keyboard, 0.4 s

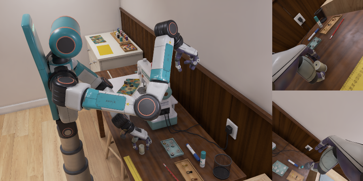R 195 516 1076, 0 100 0, 95 0 32, 44, tips 15 18 122, 23 77 123, 6 77 123, -9 31 78, -19 32 70. L -25 1016 1118, 0 100 0, -100 0 -7, 44, tips 15 -18 122, 24 -77 123, 6 -77 123, -8 -29 72, -19 -31 67. Camera 1057, -3 50 87, 100 6 0

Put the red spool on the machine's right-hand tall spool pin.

L> r12 ring 0 -1 5 little 0 -1 2
